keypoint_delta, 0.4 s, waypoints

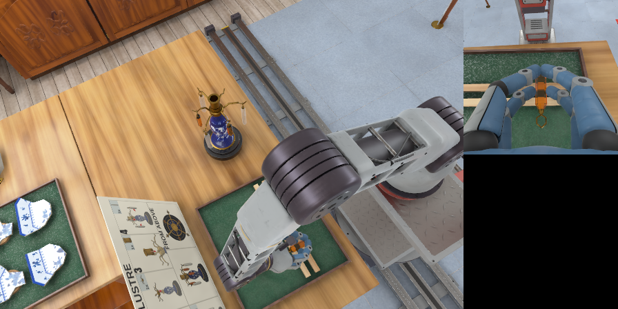R 111 967 201, 68 64 35, 45 0 -89, 0, tips 18 -6 146, 18 7 146, -18 15 147, -18 -15 146. Base. Camera 1037, -7 89 44, 100 8 0

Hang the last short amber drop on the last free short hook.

R500485546525491464511498460t500502499i500495498m500494498r500506498 B500500500
